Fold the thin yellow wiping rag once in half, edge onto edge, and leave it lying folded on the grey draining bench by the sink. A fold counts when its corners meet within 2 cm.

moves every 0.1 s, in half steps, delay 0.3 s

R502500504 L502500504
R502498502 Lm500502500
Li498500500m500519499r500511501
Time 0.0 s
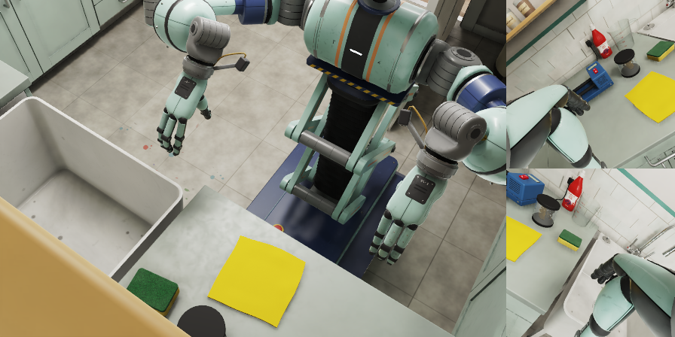C556 R466715418500600500443500418096t515488623i521606624m504606625r487607622e447700507 L563698351500600499556501583096t515512623i521394624m504394625r487393622e645696385

Li496500500m500544485r500542494
Li495500500m501556462r502564467
Lm502543456r503553448
Li498500500m502519468r503525455
Lr501503475
Lm501501494r500500491
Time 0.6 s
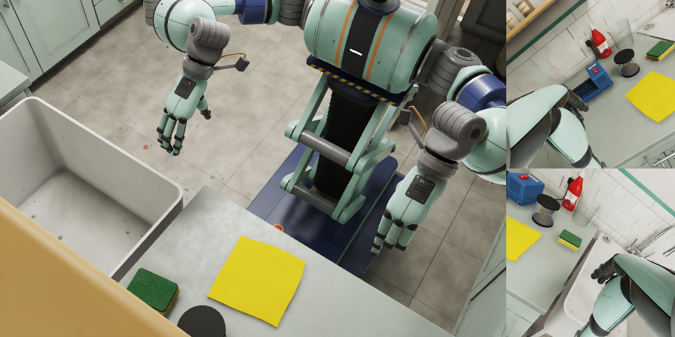C556 R466715418500600500443500418096t515488623i521606624m504606625r487607622e447700507 L563699351500600499556501583077t515512623i517395624m505447601r488448604e645696385

Lm500500495r500500496
Rm500498500
Ri498500500m500481499r500489501
Ri496500500m500456485r500458494
Ri495500500m502444462r502436467
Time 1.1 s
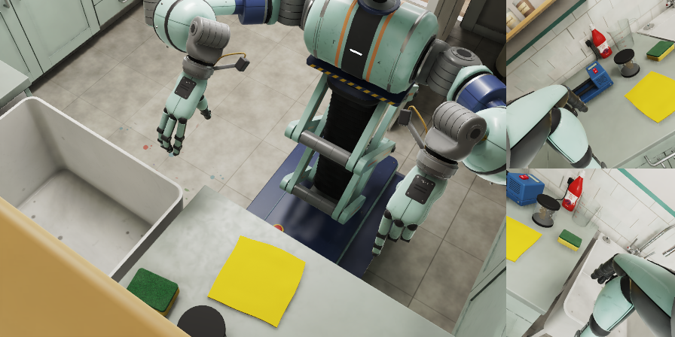C556 R466715418500600500443500418096t515488623i521606624m504606625r487607622e447700507 L563698351500600499556501583072t515512623i516395624m506456575r490460567e645696385

Rm502457456r503448447
Ri498500500m502481468r502476456
Rm501495486r501496478
Rm500499494r500499493
Ri499500500m500500495r500500495
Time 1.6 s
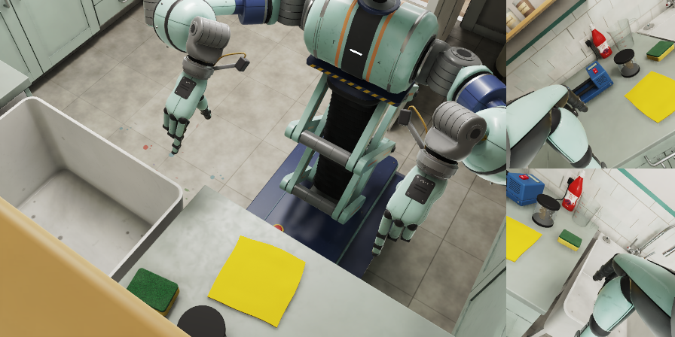C556 R466715418500600500443500418072t515488623i516604624m506545586r490540581e447700507 L563698351500600499556501583072t515512623i516395624m506456574r490460566e645696385

R506500494t500503501i499496501 L494502500t500496501i500503501
R511504477498498498500t500507501i500493501 L480508497502498502500t500493502i500507502
R514510459498496496500t500510501i500490501 L466518492502496504500t500490501i500510501
R518514447498496494500t500511500i500490500 L455526488502496506500t500489501i500511501
R523518439498496494500t500510500i500490500 L449532486504496508500t500489500i500510500
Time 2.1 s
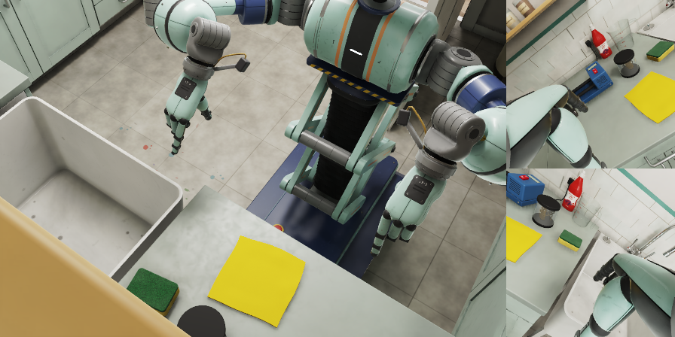C556 R467715417500600500443500418069t515489623i515603625m506544575r490540567e447700507 L562699351500600499556501583069t515510624i516396624m506456574r490460566e645696385

R527518431496494492500t500510500i500490500 L443538489504494508500t499490500i499510500
R527520425494494492500t500511500i500489500 L439542487504494508500t500491500i500511500
R528524419494494492500t500512500i500489500 L435548487504494508500t500490500i500511500
R530530417496492492500t500512500i500495500 L433554485504494508500t500491500i500510500
R532532414496492490500t500504500i500495500e543518432 L435558485504492510500t500491500i500504500
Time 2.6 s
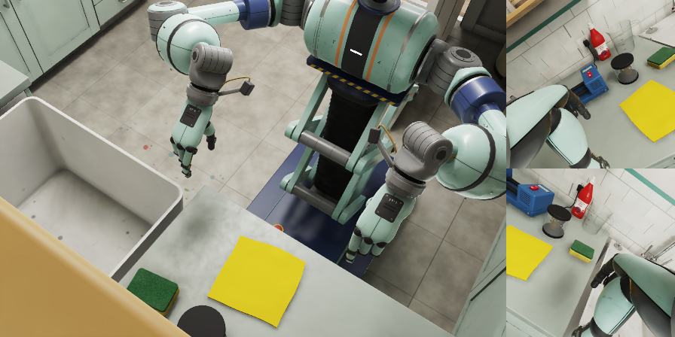C556 R473720398507600497448501415042t515507624i515585625m506544574r490540566e452703492 L546708347494600503552500586042t515493625i515415626m506456574r490460566e635699382

R532534416494494490500t500502500i500496500 L439560487504492510500t500498500i500503500
R532534420494494492500t500502500 L444564491504494510500t500498500
R531538426494494492500t500504500i500495500r500500499 L450564492504494510500t500500499i500503499e452532496
R529540431494494492500t501516498i502485498m500500497r500500497 L456564492504494510500t500493499i500508499m500500499r500500498e458532498
R525540439494494492500t500501500i499500500m501500500r501500500 L464558494504494508500t500499500i499500500m500501500r500500499
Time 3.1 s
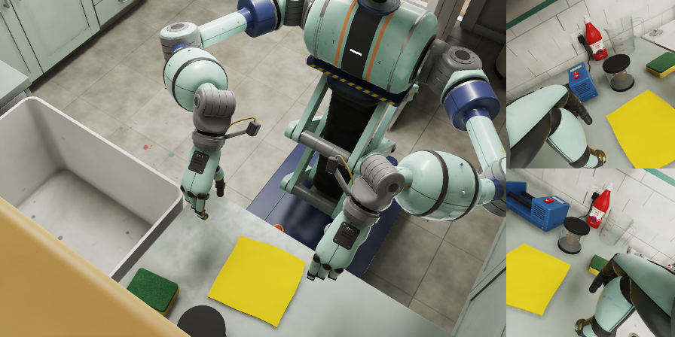C556 R480727377514599495453502412029t515516624i515576625m506544574r490540566e460705480 L531722343487599507547500588029t515484625i515423626m506456574r490460566e626705381

R524538449494494494500i499504500m500500501r500500501 L470556497504494508500t500496500i500503500m500500499
R520536459496496494500 L478548501502496506500t500502500i500497500m500500501r500500501
R517530469496496496500 L484540501502496504500t500501500i500498500
R513520483 L490526500
L496510502500498502500
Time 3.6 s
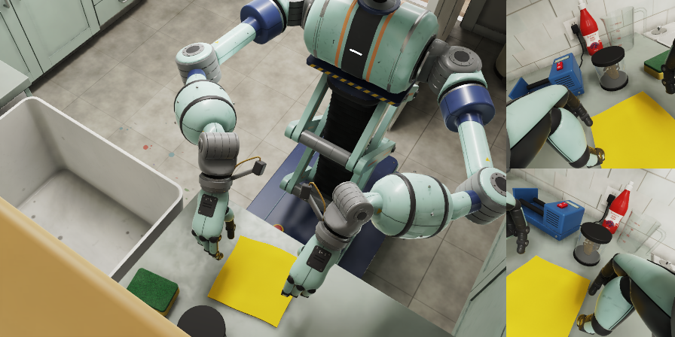C556 R486738360521597492458502409023t515521624i515573625m506543574r490540566e470711468 L520738341480597511542499591023t515480624i515427625m506457574r490460565e619713380

R502500504
hold
hold
R502498504500500498500
hold
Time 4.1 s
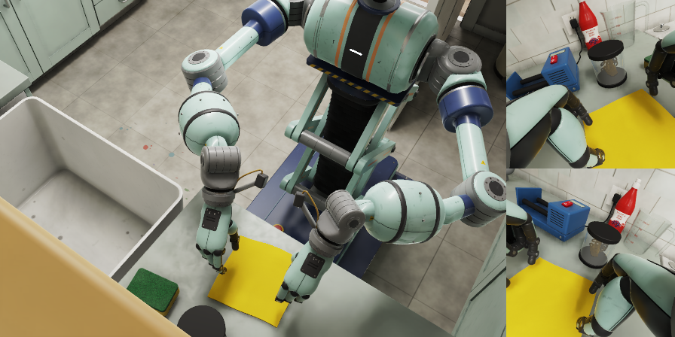C556 R488742356522597491459501409026t515519624i515575625m506544574r490540566e474714465 L518743341478597511541499591026t515481624i515425625m506457575r490460566e618716380

L502496506
hold
hold
hold
R504508504 L504508504
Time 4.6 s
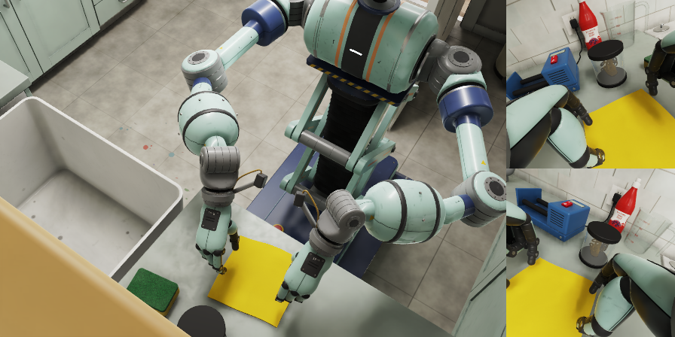C556 R488742356523597491459501409026t515519624i515575625m506544574r490540566e474714465 L518743341478597511541499591026t515481624i515425625m506457575r490460566e618716380

R506520502 L506518504
R506532502 L506528504
R506534502 L506532502500502500500
R504532504 L504532502
R504526506 L502524502
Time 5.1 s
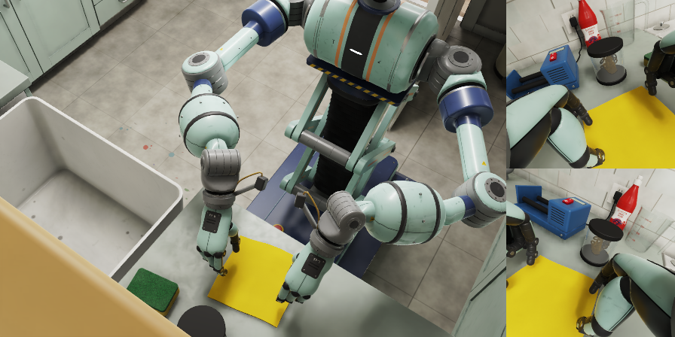C556 R488745356523597491459501409026t515519624i515575625m506544574r490540566e474715465 L518746341478597511541499591026t515481624i515425625m506457575r490460566e619717380

R502514506 L502512504
R502506504500502500500
Rt500499500
hold
R502500504 L502502502
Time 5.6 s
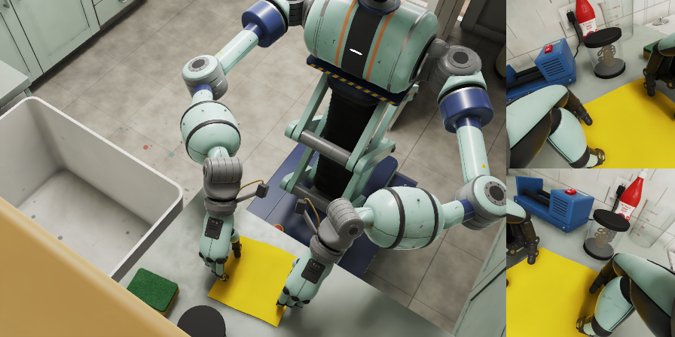C556 R489751356523597490459501409026t515519624i515576625m506544574r490540566e474719465 L519751342478597511542499591025t515481624i515425625m506457575r490460566e620721381

R502484500 L502484502
R500468496i501499501 L502466502t500501500e482482501
R502468498 L502468504
Ri500499500
hold
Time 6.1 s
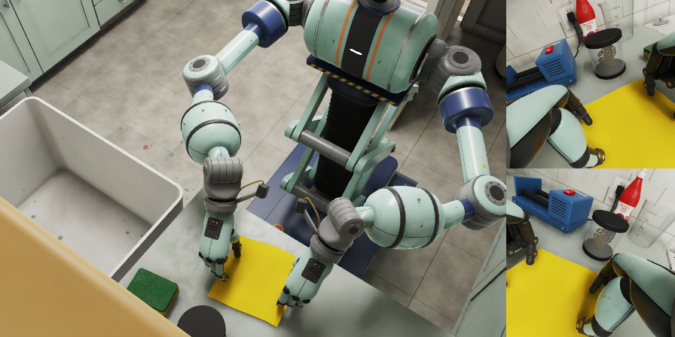C556 R489749355523597491458501409026t515519624i515575625m506544574r490540566e474719465 L519749341478597511541499591026t515481624i515425625m506457575r490460566e620720381

hold
Ri500501500
hold
R502496506
R502496508
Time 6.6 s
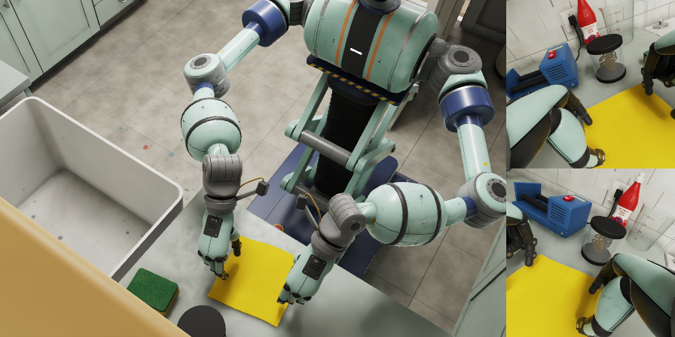C556 R489747355523597491458501409026t515519624i515575625m506544574r490540566e475716464 L519747341478597511541499591026t515482624i515425625m506457575r490460566e620718380

hold
hold
hold
R504504504 L502504502
R504512504 L502512502
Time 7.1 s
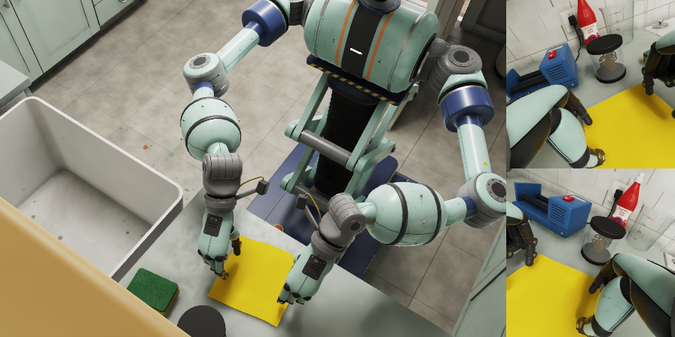C556 R489746355523597491458501409026t515519624i515575625m506544574r490540566e475716464 L519746342478597511541499591026t515482624i515425625m506457575r490460566e620718380

R504520504 L502520502
R502522504500498500500 L500522504
R502518504 L500518504
R502514504 L502514504
L502510504
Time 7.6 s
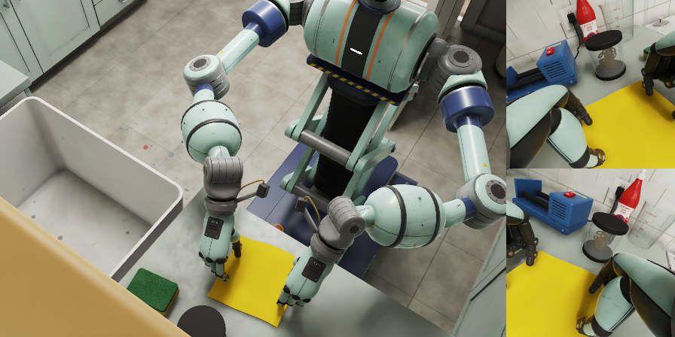C556 R489750355523597491458501409026t515519624i515575625m506544574r490540566e475718464 L519750341478597511541499591026t515482624i515425625m506457575r490460566e620719380

R502510504
L500510502502498500500
Ri499500500
hold
Rt500501500i500499500 L502508502t500499500i500502500
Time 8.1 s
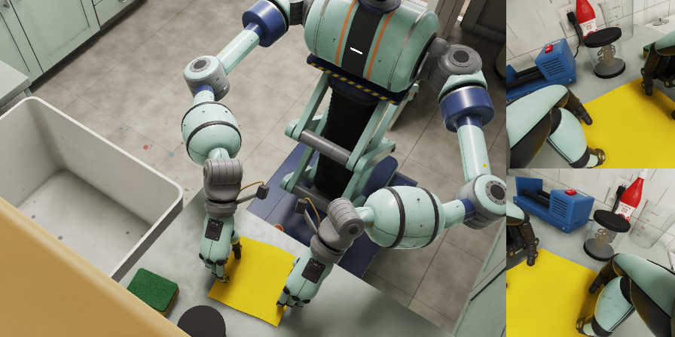C556 R489751355523597490459500409026t515518624i515575625m506544574r490540566e475719464 L519751342478597511541499591026t515481624i515424625m506457575r490460566e620720381

R502506504t500505500i500496500 L502506502t500495500i500505500
R502502504 L500504502
Ri500496500
Rt500504500i500496500 Lt500496500i500505500
Ri500496500 L502504504t500496500
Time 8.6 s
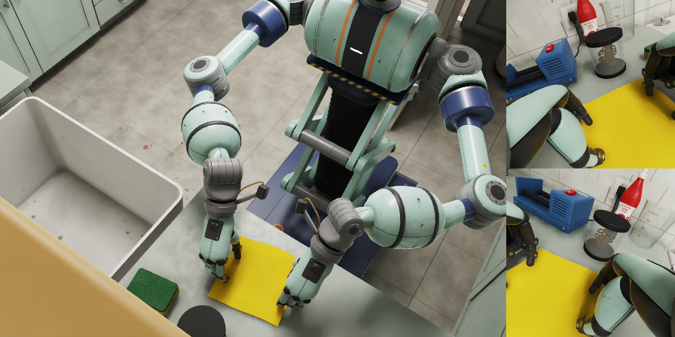C556 R489751355523597490459501409024t515520624i515574625m506544574r490540566e474719464 L519751342477597511541499591023t515480624i515426625m506457575r490460566e621720381

Rt500504500i500496500 Li500505500
Rt499504500i499495500 L502504502t500496500i500505500
Rt499504500i500495500 Lt499496500i499505500
Rt499504500i500495500 Lt499496500i499505500
Rt499504500i500494500 Lt499495500i500506500
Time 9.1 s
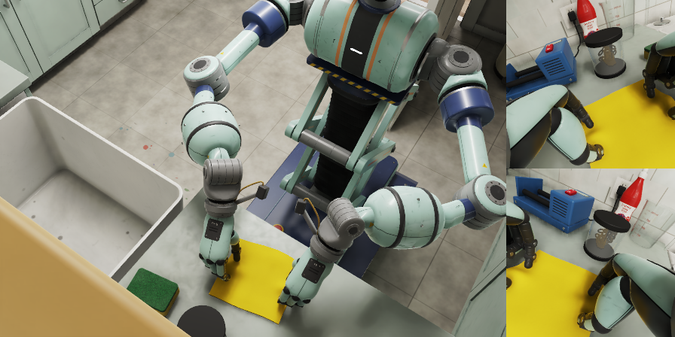C556 R489751355523597491459501409017t516525624i515570625m506543574r490540566e475719464 L519751342478597511541499591016t516475624i516431626m506457575r490460566e620720381

Rt500504500i500495500 Lt500495500i501506500
Rt500504500i500494500 Lt500495500i501506500
Rt500504500i501494500 Lt500495500i501506500
Rt500504500i501494500 Lt499495500i500506500
Rt500505500i501494500 Lt499495500i500506500
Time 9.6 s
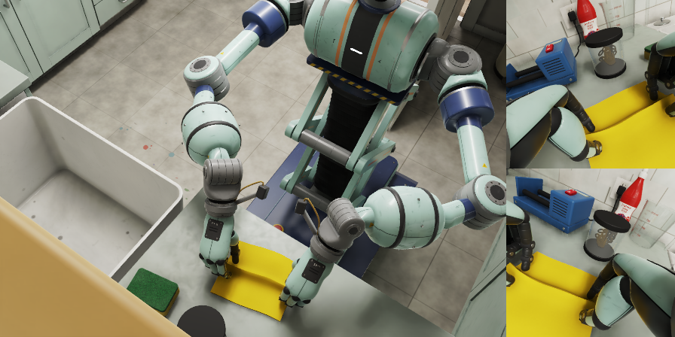C556 R489751355523597491459501409008t515531624i515564626m506543574r490540566e475719464 L519751341478597511541499591006t515469625i516439626m506457575r490460566e620720381

Rt499505500i500494500 Lt499494500i500507500
Rt499505500i500494500 Lt500494500i501507499
R502502504t500506500i501493499 Lt499493499i501508498
R502496504t500507499i501492498 L500498502t500488496i502512496m500500499
R502488504t500509499i501496499 L500488502t502472488i505528487m500500497r500500498
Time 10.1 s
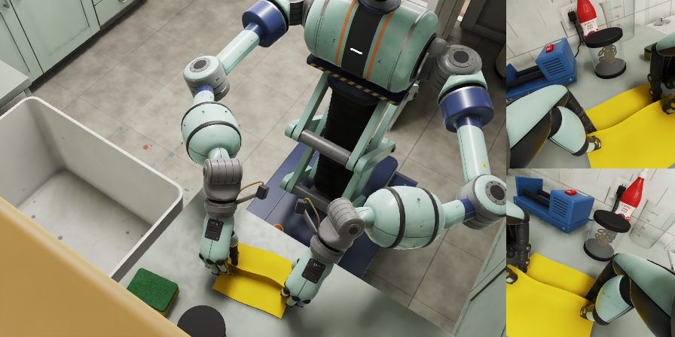C556 R489751355523597491459501409000t515536625i516556626m506544574r490540566e475719464 L519751342478597511541499591000t515464625i516445626m506457575r490460566e620720381

R502478506t500513496i502487496m500500499r500500499 L502478504t505458477i509542474r500500497
R504466508t503529488i506471487m500500497r500500497 L504468508t506454472i510545469m500500497
R505462514t505542476i509457474e508478494 L507462512t506455473m500500497r500500497
R507464516t506546472i510454469m500500497r500500497e506480494 L509464514m500500497r500500497e490488500
R503478512m500500497r500500497 L506478510m500500497
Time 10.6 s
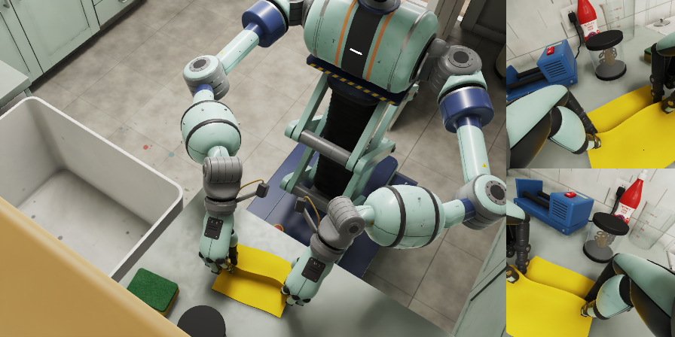C556 R489748355523597491459502409000t515538626i516555627m506544574r490540566e475718464 L519748342478597512541498591000t516463625i517447626m506457572r490460564e620719380

Rm500500497 Lm500500497r500500497
Ri510454469m500500497r500500497 Lm500500497
Rm500500497r500501497 Lm500500497r500499497
Rm500500497 Lm500500497
R502492510m500500497r500501497 L504494508500502500500r500499498
